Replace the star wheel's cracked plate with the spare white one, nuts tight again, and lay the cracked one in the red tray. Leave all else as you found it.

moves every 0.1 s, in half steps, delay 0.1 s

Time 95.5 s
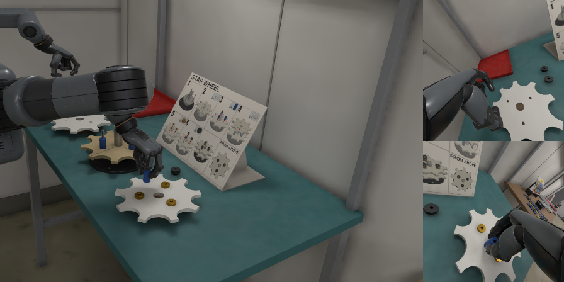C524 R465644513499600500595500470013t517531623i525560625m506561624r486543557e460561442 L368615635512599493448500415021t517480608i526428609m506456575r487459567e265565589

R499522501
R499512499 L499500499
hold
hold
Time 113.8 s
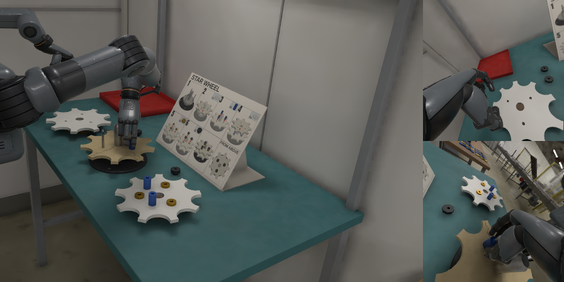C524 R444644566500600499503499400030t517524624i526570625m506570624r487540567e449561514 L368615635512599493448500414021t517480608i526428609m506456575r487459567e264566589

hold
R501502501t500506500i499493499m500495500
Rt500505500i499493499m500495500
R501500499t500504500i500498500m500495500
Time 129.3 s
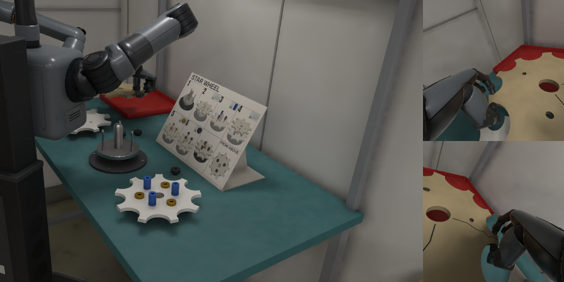C524 R442635656511599505555490583006t516530607i525560609m506545564r486543556e478545578 L384635666525597508527501404007t516471607i525439610m506455564r486457556e296556634

R519530576501512499500t505519493i498478483 L530528599501516499500
R519530576503512500500e467530552 L532528601501516499500
R519528576503512500500 L532528601501514499500
R519528576503510500500 L532528601503514497500
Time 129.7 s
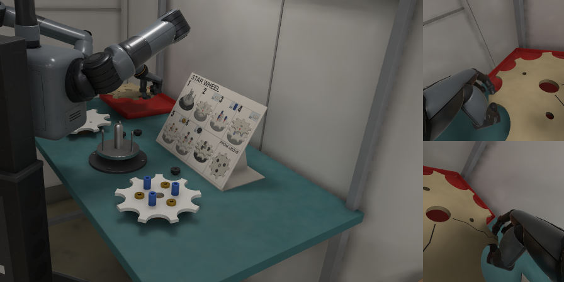C524 R447643675511599504564490576007t516529607i525560609m506545564r486543556e472552590 L390643691525597504517500401007t516471607i525439610m506455564r486457556e302562639

R518530575501510499500 L533528599503514497500
R518532575501512499500 L532530598501514499500
R515536569503510500500 L529538589501514499500
R512544561503508500500 L526544578503512497500
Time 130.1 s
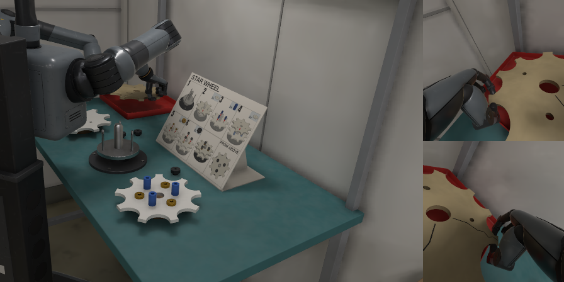C524 R452650691511599502571490570007t516529607i525560609m506545564r486543556e464562600 L397650713526597502508500400007t516471607i525440610m506455564r486457556e312572643

R508544542503506500500 L521544552503508497500
R504540521 L513540527501506499500
R499532507 L507532507
R497528500 L504528499
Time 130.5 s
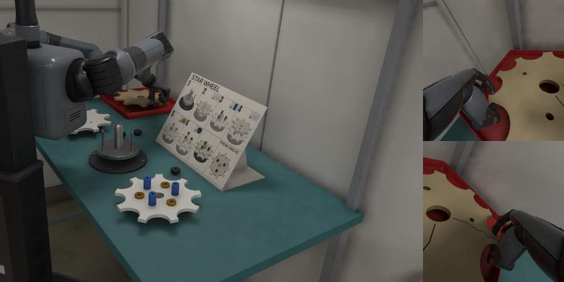C524 R454660699511599502574491567007t516529607i525560609m506545564r486543556e458574606 L400660724526597501503500400007t516471607i525440610m506455564r486457556e322584645

R499526499 L504526496
R497522500501500499500 L504522499
R497512500 L503512497t505481493i499523481
hold
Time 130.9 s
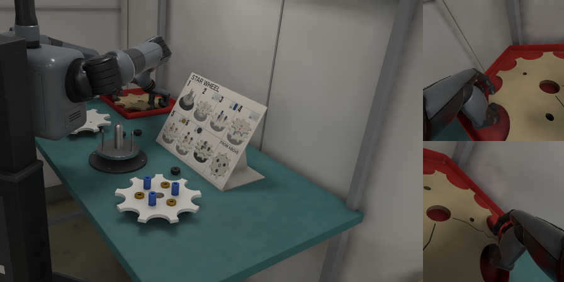C524 R454665700511599503574490567007t516529607i525560609m506545564r486543556e456577607 L400665724526596501503501400007t516471607i525440610m506455564r486457556e324587645

L504496496
R499500499
Rt504515494i499483488 L504498496t504485495i499518487
Rt501505499i499494497 L504498496t501495498i499507496
Rt500499500i500500501 Lt500501500i500499500
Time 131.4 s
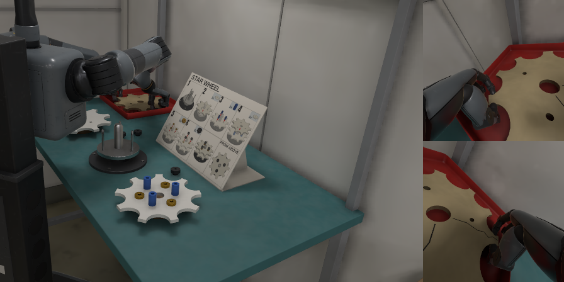C524 R454665699511599503574490566007t516529607i525560609m506545564r486543556e456578607 L399666724526596502503501400007t516471608i525440610m506455564r486457556e324588645

Rt500498500i500501500 Li500499500
Rt500498500i500501499 Lt500503500i500499500
Rt500497500i500501498 Lt500503500i500498499
Rt501494500i501506498m500500502r500499502 Lt501506501i501493499m500500502r500501502
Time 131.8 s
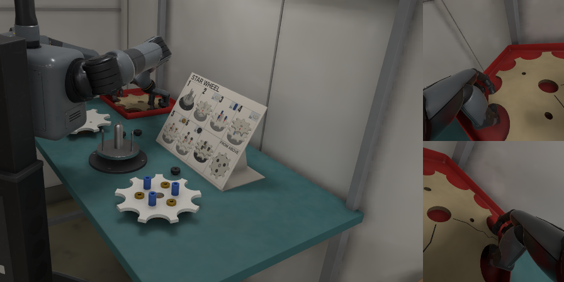C524 R453665700511599503574489567010t516527607i525563610m506545564r486543556e456578607 L400666723526596501502501400010t515473608i525437611m506455564r486457556e324588645

Rt501490500i501511499m500499505r500499505 Lt501510501i501488498m500501505r500501505
Rt502489501m500498507r500499505 Lt502506500i501492499m500500506r500501505
Rt501491501i500504501m500499507r500499505 Lt501501499i500497500m500500506r500501506
Rm500500506r500499505 Lm500500506r500501505
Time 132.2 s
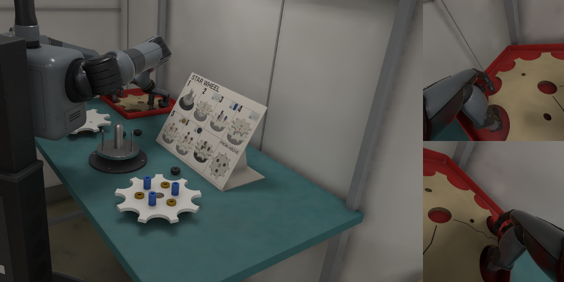C524 R453665699511599503574489567023t517519607i526572608m506544568r487542560e456578607 L400666723527596501502501400024t516482608i526427609m506456568r487459561e324588645

Rt501497500r500499504 Li500501500r500501504
R500502500t501499500r500499503 Lt500499500m500500503
Rm500500501 L500498500r500500501
R500500500t500501500 Lr500500501
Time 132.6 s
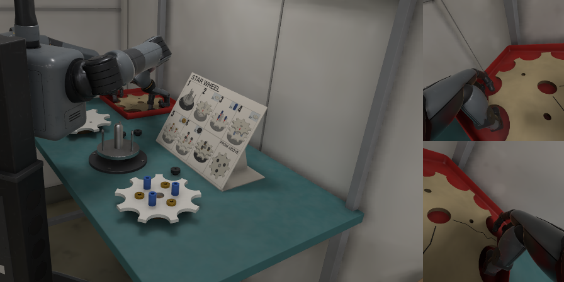C524 R453665699511599503574490567027t518515608i526572609m506544574r487540566e456578607 L400666723527596501502501400022t517480608i526428609m506456574r487460566e324588645

L500496500
R500494500t500502500 L500492500
R500478500 L500474500
R499460499t500503500 L496456499
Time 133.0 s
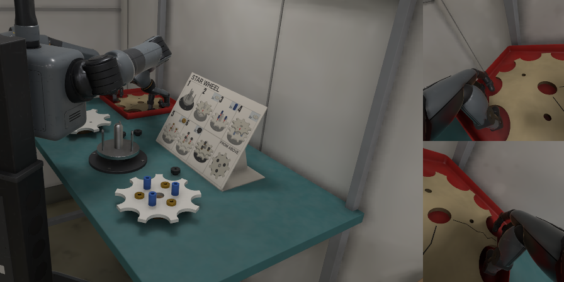C524 R453665699511599503574490567026t518516608i526572609m506544575r487540566e456577607 L400665723527596501502501400021t517480608i526428609m506456575r487460567e323587645

R483440494500498500500t499504500 L475438489500496500500
R460434486500496503500 L449434474501494501500
R428450475503492506500 L415454457500492503500
R400472467503490506500 L391478444497490503500e401442474
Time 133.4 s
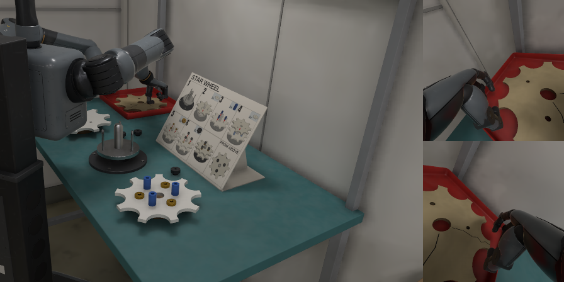C524 R449653698510599503573490568022t517520608i526572609m506544575r487540566e458570605 L395653721526596503505501400021t517480608i526428609m506456575r487460567e315578644

R387490462501488507500 L382494440497488503500e397454464
R384498462501488510500 L379500440499488504500e401464457
R389502464501488510500 L382504440497490506500
R389500464503488509500 L382502440496488504500
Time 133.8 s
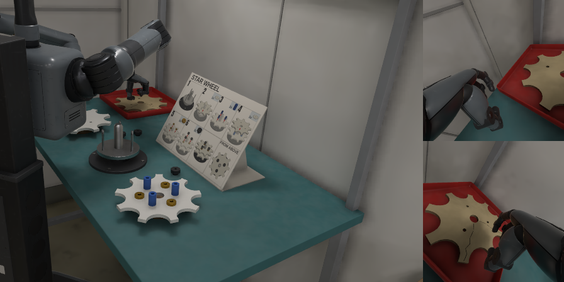C524 R426650690504600506567492574021t517520608i526572609m506544575r487540566e455563605 L371650708524597505513502401021t517480608i526428609m506456575r487460567e294568637

R387500462503488509500 L380502438496488504500
R386500461501488510500 L379500437497488503500
R387500462501488510500 L380502438497488503500
R387500462501488510500 L382502440497488506500
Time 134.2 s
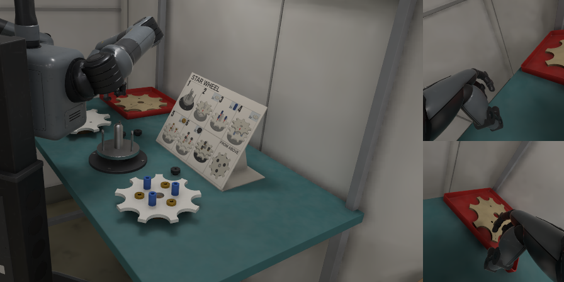C524 R401650682497600508561495579021t517520608i526572609m506544575r487540566e448562608 L345650695522597506522501402021t517480608i526428609m506456575r487460567e274564622

R389500464500488508500 L383502441497488506500
R389500464500488508500 L383502441497488503500
R396500465503488509500e446500508 L386502444497490503500
R407500468503488509500 L396500448497490503500
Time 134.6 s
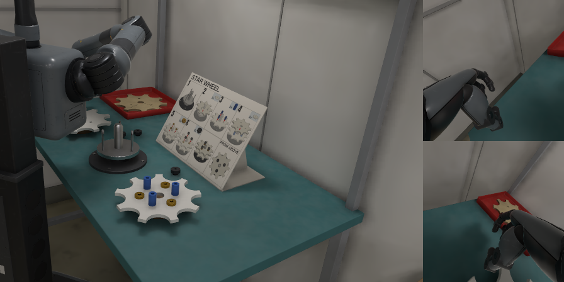C524 R376650674490599508553499585021t517520608i526572609m506544575r487540566e437563610 L320650682519598507530501405021t517480608i526428609m506456575r487460567e259563601

R429500477500492506500 L424500460497492503500
R455500486499496504500 L452500474
R480500494500498503500 L477500489499498501500
hold
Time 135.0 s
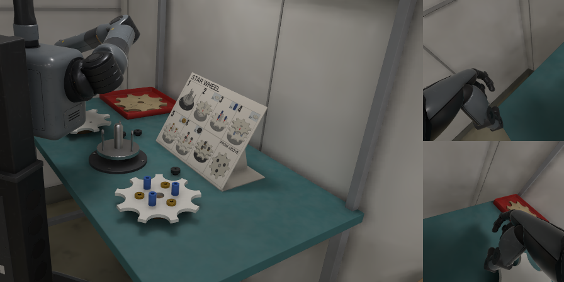C524 R360650669486599508548500588021t517520608i526572609m506544575r487540566e428564611 L303650673517598507535500406021t517480608i526428609m506456575r487460567e254563583

hold
L500500500
hold
B498500497
